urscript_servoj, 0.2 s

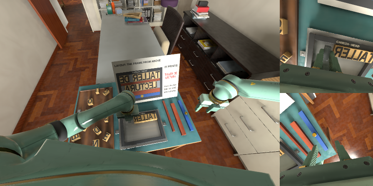R joints 94 55 -123 108 -120 69 -143, 404 -300 130, 0 0 -100, 0 -100 0, 50. L joints 25 23 -56 110 76 -126 121, 327 102 62, 0 0 -100, 29 -96 0, 17. Torso joints 409. Base. Camera 114 9 654, 56 8 -83, 13 -99 0
servoj([1.6358, 0.9656, -2.1420, 1.8807, -2.1018, 1.2069, -2.5016]) # right
rq_move(140) # right
servoj([0.4431, 0.4065, -0.9742, 1.9139, 1.3190, -2.2035, 2.1145]) # left
rq_move(216) # left
set_torso([0.409])
set_base([0.000, 0.000, 0.0000])

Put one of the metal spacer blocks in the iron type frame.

servoj([0.4343, 0.4007, -0.9795, 1.9026, 1.2943, -2.1855, 2.1106]) # left
rq_move(255) # left
set_base([0.000, 0.000, -0.0001])
